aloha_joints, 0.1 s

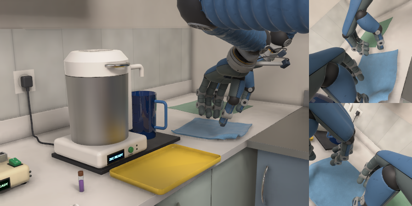R joints 136 23 -16 97 82 -29 -128, 732 -483 82, 12 3 -99, 90 43 12, 46, tips 27 39 198, 37 111 200, 7 111 199, -22 111 194. L joints 95 -11 77 75 -127 -60 62, 691 -317 81, 20 8 -98, -80 59 -12, 46, tips 26 -39 198, 37 -111 200, 7 -111 200, -22 -112 193. Torso joints 305. Camera 144 712 371, 61 -76 -21, -78 -63 -1
[1.659, -0.190, 1.341, 1.308, -2.209, -1.048, 1.090, 0.30, 0.026, -0.039, 0.198, 0.037, -0.111, 0.200, 0.007, -0.111, 0.200, -0.022, -0.112, 0.193, 2.373, 0.396, -0.280, 1.696, 1.437, -0.507, -2.227, 0.30, 0.027, 0.039, 0.198, 0.037, 0.111, 0.200, 0.007, 0.111, 0.199, -0.022, 0.111, 0.194, 0.305]

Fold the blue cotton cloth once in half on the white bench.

[1.646, -0.217, 1.351, 1.238, -2.184, -1.108, 1.188, 0.30, 0.026, -0.038, 0.198, 0.037, -0.111, 0.200, 0.007, -0.111, 0.200, -0.022, -0.112, 0.193, 2.339, 0.345, -0.290, 1.649, 1.393, -0.517, -2.122, 0.30, 0.027, 0.039, 0.198, 0.037, 0.111, 0.199, 0.007, 0.112, 0.199, -0.022, 0.111, 0.193, 0.305]
